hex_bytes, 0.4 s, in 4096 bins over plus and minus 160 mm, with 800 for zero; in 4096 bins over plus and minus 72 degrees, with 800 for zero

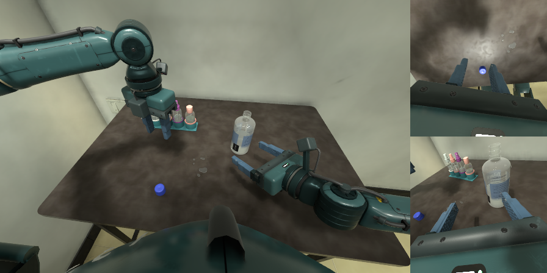R 125 345 280, -51 31 80, 85 1 53, 90. L -123 290 312, 0 100 0, 90 0 -44, 44. Base. Head 5 45. Camera 442, 0 71 71, 100 0 0

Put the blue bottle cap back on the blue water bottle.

87398A7D77BF7DE8102E25A78F89268038036A498C800800800800800
